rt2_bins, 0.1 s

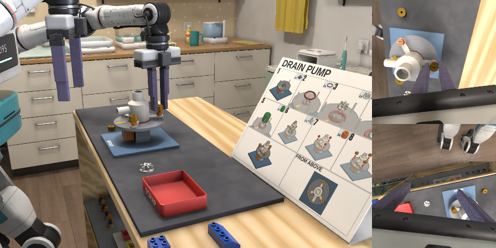R 384 -215 218, 0 0 -100, 0 100 0, 128. L 580 -19 117, 0 0 -100, 82 58 0, 24. Camera 613 -1081 416, 4 95 -32, 100 -4 0

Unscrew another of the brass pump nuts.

0 128 128 128 128 128 128 0 128 128 128 128 128 128 180
